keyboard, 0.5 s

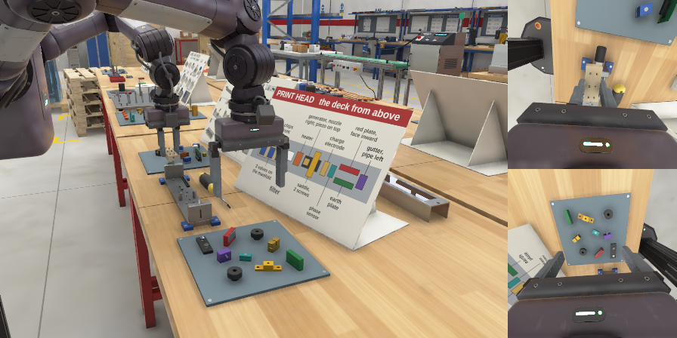R -8 272 675, 0 100 0, -93 0 -37, 110. L -234 333 1072, -1 100 0, 90 1 45, 27. Base. Camera 1329, 0 34 94, 100 0 0

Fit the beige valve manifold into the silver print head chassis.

L> d14 f48 s29 e4 x27
